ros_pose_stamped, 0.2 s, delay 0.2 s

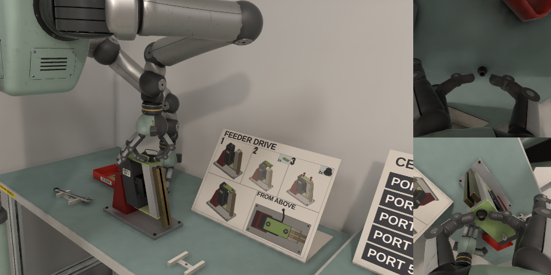R 348 -94 208, 0 0 -100, -86 51 0, 22, tips 0 -21 129, 23 94 136, 0 19 131, -23 92 137. L 534 53 24, -2 -1 -100, 82 58 -2, 24, tips 0 22 129, 23 -102 129, 0 -20 131, -23 -102 129. Base. Camera -307 -938 598, 70 66 -28, 70 -71 6
right_pose: {position: {x: 0.3484, y: -0.0938, z: 0.2077}, orientation: {x: -0.495, y: 0.869, z: 0.001, w: 0.000}}
right_gripper: {position: 0.0217}
right_thumb: {thumb_x: 0.0000, thumb_y: -0.0208, thumb_z: 0.1289}
right_index: {index_x: 0.0230, index_y: 0.0935, index_z: 0.1365}
right_middle: {middle_x: 0.0000, middle_y: 0.0186, middle_z: 0.1309}
right_ring: {ring_x: -0.0230, ring_y: 0.0916, ring_z: 0.1370}
left_pose: {position: {x: 0.5340, y: 0.0527, z: 0.0240}, orientation: {x: -0.460, y: -0.888, z: 0.011, w: 0.005}}
left_gripper: {position: 0.0242}
left_thumb: {thumb_x: 0.0000, thumb_y: 0.0217, thumb_z: 0.1292}
left_index: {index_x: 0.0230, index_y: -0.1024, index_z: 0.1292}
left_middle: {middle_x: 0.0000, middle_y: -0.0202, middle_z: 0.1305}
left_ring: {ring_x: -0.0230, ring_y: -0.1023, ring_z: 0.1294}
base: {forward: 0.0000, left: 0.0000, turn_left: 0.000}

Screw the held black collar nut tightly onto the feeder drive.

right_pose: {position: {x: 0.3483, y: -0.0934, z: 0.2059}, orientation: {x: -0.617, y: 0.787, z: 0.002, w: -0.001}}
right_gripper: {position: 0.0221}
right_thumb: {thumb_x: 0.0000, thumb_y: -0.0205, thumb_z: 0.1291}
right_index: {index_x: 0.0230, index_y: 0.1022, index_z: 0.1289}
right_middle: {middle_x: 0.0000, middle_y: 0.0190, middle_z: 0.1308}
right_ring: {ring_x: -0.0230, ring_y: 0.1018, ring_z: 0.1300}
left_pose: {position: {x: 0.5339, y: 0.0526, z: 0.0239}, orientation: {x: -0.461, y: -0.888, z: 0.011, w: 0.005}}
left_gripper: {position: 0.0241}
left_thumb: {thumb_x: 0.0000, thumb_y: 0.0214, thumb_z: 0.1288}
left_index: {index_x: 0.0230, index_y: -0.1024, index_z: 0.1295}
left_middle: {middle_x: 0.0000, middle_y: -0.0198, middle_z: 0.1306}
